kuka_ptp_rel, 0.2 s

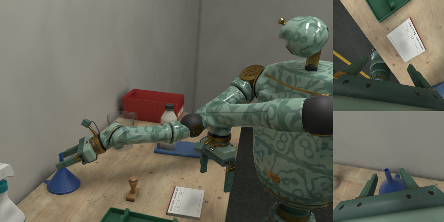R joints 62 3 5 40 -18 -38 37, 800 -354 1001, 86 -32 -40, -34 -94 1, 62. L joints 114 10 -110 100 -99 84 -119, 412 -4 1021, 0 0 -100, 0 -100 0, 110. Torso joints 354. Camera 989 680 1570, -47 -81 -35, -87 49 3

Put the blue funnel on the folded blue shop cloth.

R: PTP_REL {A1 -0.12, A2 -0.02, A3 0.02, A4 0.28, A5 0.11, A6 -0.14, A7 -0.08}
L: PTP_REL {A1 0.03, A2 0.03, A3 0.01, A4 0.10, A5 -0.02, A6 -0.01, A7 0.08}
